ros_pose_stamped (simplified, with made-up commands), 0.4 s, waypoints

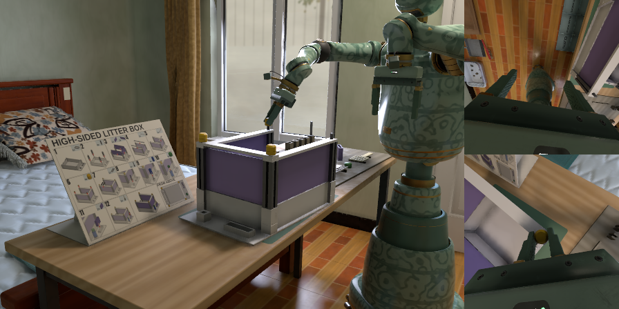R 620 38 1031, 50 2 -86, 4 -100 0, 25. L 369 441 1112, 0 0 -100, 64 -77 0, 95. Base. Camera 953 1498 1265, -13 -96 -23, -99 14 0
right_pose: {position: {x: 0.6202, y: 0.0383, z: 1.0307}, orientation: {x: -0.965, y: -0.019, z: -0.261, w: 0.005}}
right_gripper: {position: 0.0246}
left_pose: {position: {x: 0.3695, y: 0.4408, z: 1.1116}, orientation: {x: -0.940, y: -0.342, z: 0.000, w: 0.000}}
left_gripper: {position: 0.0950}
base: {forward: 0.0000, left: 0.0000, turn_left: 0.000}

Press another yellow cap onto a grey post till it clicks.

right_pose: {position: {x: 0.6204, y: 0.0386, z: 1.0260}, orientation: {x: -0.965, y: -0.020, z: -0.261, w: 0.005}}
right_gripper: {position: 0.0007}
left_pose: {position: {x: 0.3696, y: 0.4408, z: 1.1115}, orientation: {x: -0.940, y: -0.342, z: 0.000, w: 0.000}}
